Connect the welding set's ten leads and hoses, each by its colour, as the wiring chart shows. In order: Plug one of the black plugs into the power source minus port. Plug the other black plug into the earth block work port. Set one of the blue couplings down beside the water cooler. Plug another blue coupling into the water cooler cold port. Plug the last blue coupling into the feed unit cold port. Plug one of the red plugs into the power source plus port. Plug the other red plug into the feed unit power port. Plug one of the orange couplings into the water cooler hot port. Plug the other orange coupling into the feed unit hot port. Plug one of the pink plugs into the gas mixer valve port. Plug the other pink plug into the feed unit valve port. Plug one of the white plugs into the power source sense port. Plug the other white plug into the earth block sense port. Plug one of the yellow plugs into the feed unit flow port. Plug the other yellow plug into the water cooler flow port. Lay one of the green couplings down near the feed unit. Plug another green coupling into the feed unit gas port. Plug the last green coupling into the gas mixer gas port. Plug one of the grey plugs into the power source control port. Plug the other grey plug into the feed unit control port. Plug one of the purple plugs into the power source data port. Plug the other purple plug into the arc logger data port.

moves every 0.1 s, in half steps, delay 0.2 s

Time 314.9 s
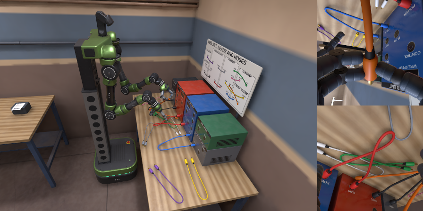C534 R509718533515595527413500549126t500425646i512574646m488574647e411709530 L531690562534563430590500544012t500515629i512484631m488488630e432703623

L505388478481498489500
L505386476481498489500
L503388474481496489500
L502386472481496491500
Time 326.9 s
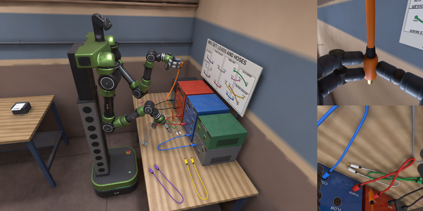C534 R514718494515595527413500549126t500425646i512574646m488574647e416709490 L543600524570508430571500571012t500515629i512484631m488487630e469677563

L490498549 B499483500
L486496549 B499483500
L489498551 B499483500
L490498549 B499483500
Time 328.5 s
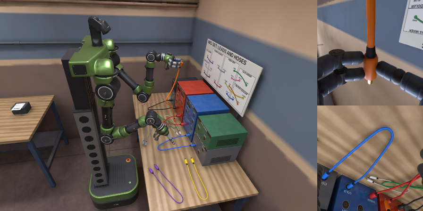C534 R519718466515595527413500549126t500425646i512574646m488574647e421709462 L543599524571508430571500571012t500515629i512484631m488487630e478680554

L490498539 B499488500
L492498534 B499488500
L492498532 B499489500
L494498530 B500489500
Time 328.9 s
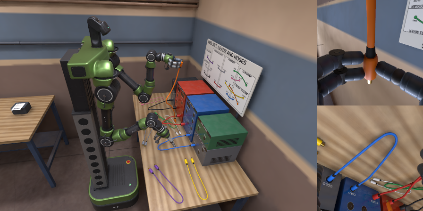C534 R519718460515595527413500549126t500425646i512574646m488574647e421709457 L543600525571508430571500571012t500515629i512484631m488487631e479680553

L493498528 B500490500
L493498528 B500491500
L493498526 B499492500
L491498524 B499492501
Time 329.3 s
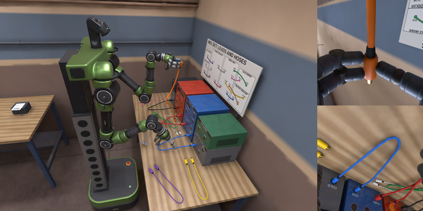C534 R520718456515595527413500549126t500425646i512574646m488574647e422709452 L543600525571508430571500571012t500515629i512484631m488487631e480680553

L491498522 B500492501
L493498520 B500493500
L497498518 B499494500
L497498516 B499495500
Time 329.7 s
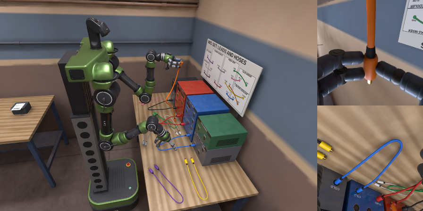C534 R521718453515595527413500548126t500425646i512574646m488574647e422709449 L543599525571508430571500571012t500515629i512484631m488487631e481680553

L493498514 B500496500
L495498512 B500497500
L497498512 B500497500
hold
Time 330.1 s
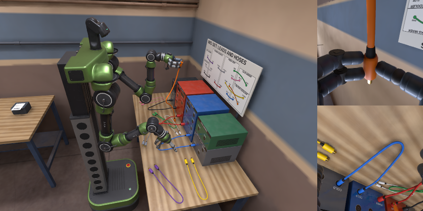C534 R521718450515595527413500548126t500425646i512574646m488574647e423709447 L543599525571508430571500571012t500515629i512484631m488487631e481680553

L496498504 B500499500
hold
hold
hold
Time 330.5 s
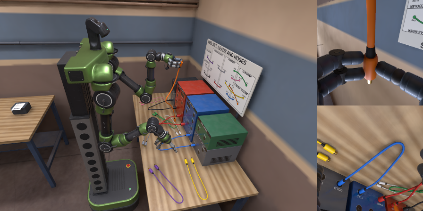C534 R521718450515595527413500548126t500425646i512574646m488574647e423709447 L543600526571508430571500571012t500515629i512484631m488487631e481680553

hold
hold
hold
hold
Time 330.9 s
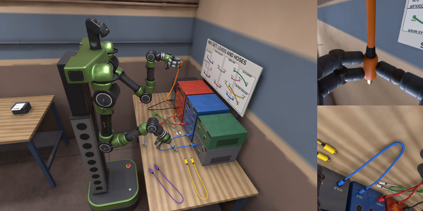C534 R521718450515595527413500548126t500425646i512574646m488574647e423709447 L543600526571508430571500571012t500515629i512484631m488487631e481680553

hold
hold
hold
hold
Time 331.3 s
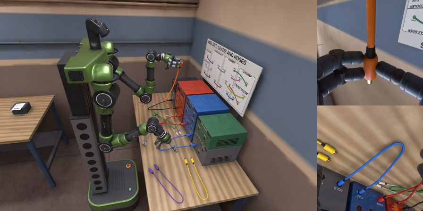C534 R521718450515595527413500548126t500425646i512574646m488574647e423709447 L543600526571508430571500571012t500515629i512484631m488487631e481680553

hold
L496504494
L493512488t500493496m500504498
L491526474m500505498
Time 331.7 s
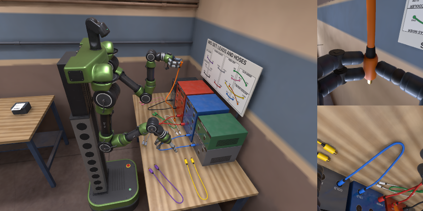C534 R521718450515595527413500548126t500425646i512574646m488574647e423709447 L543600526571508430571500571012t500515629i512484631m488487631e481680553

L490540462502498502500
L487556449
L485566439502498502500
L483574437504498502500
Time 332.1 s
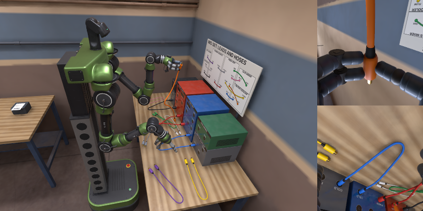C534 R521718450515595527413500548126t500425646i512574646m488574647e423709447 L542605521571509430570500571012t500514629i512484631m488487631e476685548

L481580441504496504500
L482586451508496508500
L482592463510496510500
L483594475513496513500
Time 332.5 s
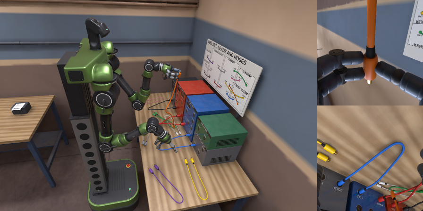C534 R521718450515595527413500548126t500425646i512574646m488574647e423709447 L540618511572512432569500572012t500514629i512484631m488487631e464694542

L481596485515494515500
L479596489517494519500
L475596489519492521500
L473596489519492523500
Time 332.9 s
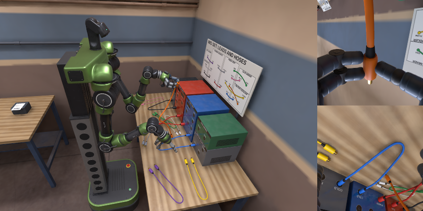C534 R521718450515595527413500548126t500425646i512574646m488574647e423709447 L537634507572523435567500574012t500514629i512484631m488487631e452700541

L471596489519490523500
L471596489521490525500
L469596489521490525500
L469596489519490525500
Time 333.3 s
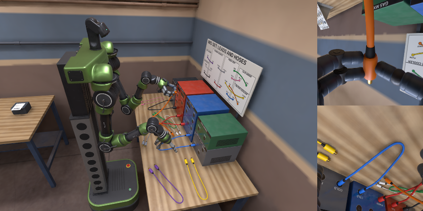C534 R521718450515595527413500548126t500425646i512574646m488574647e423709447 L534650506572539442563500578012t500514629i512484631m488487631e444703541

L469598487519490525500
L471596487519490525500
L473596487517490523500
L473598487517490523500
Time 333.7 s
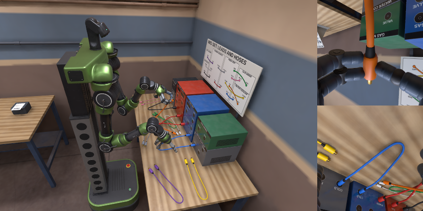C534 R521718450515595527413500548126t500425646i512574646m488574647e423709447 L529666504568554451558500581012t500514629i512484631m488487631e436705541

L473596487517490523500
L475590489515492523500
L478578491513492521500
L484560493509494516500
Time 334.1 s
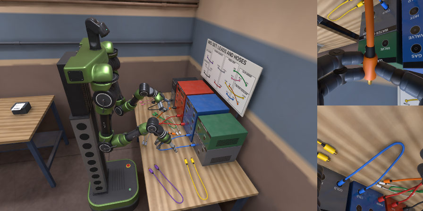C534 R521718450515595527413500548126t500425646i512574646m488574647e423709447 L525682502563567460554500584012t500514629i512484631m488487631e431707542

L488542495507496512500
L492524498
hold
hold
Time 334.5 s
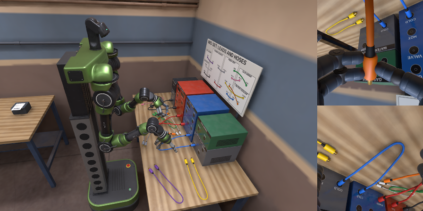C534 R521718450515595527413500548126t500425646i512574646m488574647e423709447 L523690501559573464552500586012t500514629i512484631m488487631e429707543

hold
hold
hold
hold
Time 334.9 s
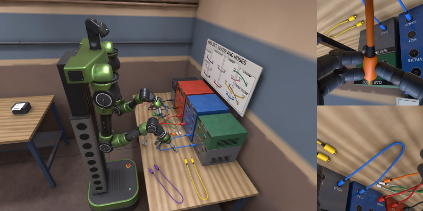C534 R521718450515595527413500548126t500425646i512574646m488574647e423709447 L523691501558573465552500586012t500514629i512484631m488487631e429707543

L498498498
hold
hold
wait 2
B500497500
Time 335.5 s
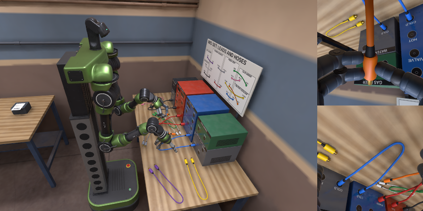C534 R521718450515595527413500548126t500425646i512574646m488574647e423709447 L523691501558573465552500586012t500514629i512484631m488487631e429707543

B501487500
B502474499
B503461499
B504452499
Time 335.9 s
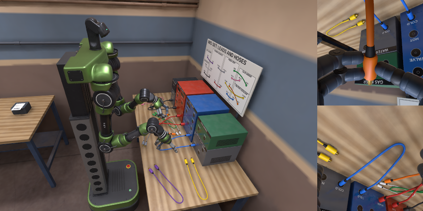C534 R522718446515595527413500549126t500425646i512574646m488574647e424709441 L524691497558573464552501586012t500514629i512484631m488487631e431707537

B504446499
B504444499
B504446499
B504451499
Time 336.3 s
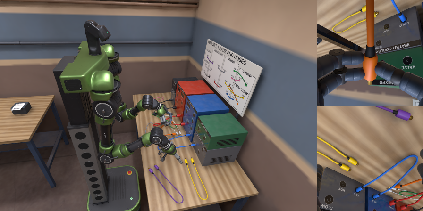C534 R529718421515595527413500549126t500425646i512574646m488574647e430709419 L531691472558573464552500585012t500514629i512484631m488487631e437707515

B503460499
B502471499
B501484500
hold
